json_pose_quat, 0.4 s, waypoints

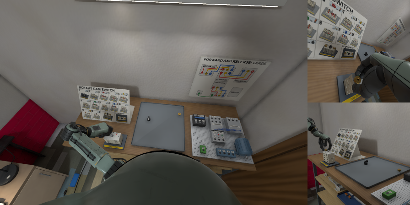R 390 429 110, 0 0 -100, 77 -64 0, 27, tips 21 35 148, 30 81 150, 8 81 150, -14 51 67. Base. Camera 103 16 952, 60 13 -79, 21 -98 0
{"arm": {"position": [0.390, 0.429, 0.110], "rotation": [0.002, 0.905, 0.425, -0.001], "gripper": 0.027, "thumb": [0.021, 0.035, 0.148], "index": [0.030, 0.081, 0.150], "middle": [0.008, 0.081, 0.150], "ring": [-0.014, 0.051, 0.067]}, "base": [0.000, 0.000, 0.000]}

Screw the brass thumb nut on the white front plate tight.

{"arm": {"position": [0.392, 0.430, 0.111], "rotation": [0.002, 0.887, 0.463, -0.002], "gripper": 0.029, "thumb": [0.020, 0.032, 0.148], "ring": [-0.014, 0.048, 0.078]}}
